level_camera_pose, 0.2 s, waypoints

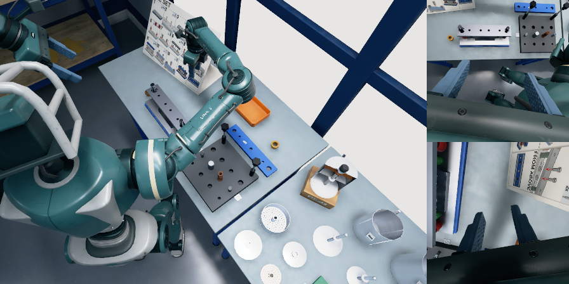R -73 773 754, -9 100 2, 44 2 90, 40. L -363 478 482, 48 85 20, 39 0 -92, 82. Base. Camera 1808, 0 88 48, 100 -1 0
R482693438491600502544502590040 L409620371548585520539500408082 B500500500

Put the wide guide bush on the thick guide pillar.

R486696437468594508553511584040
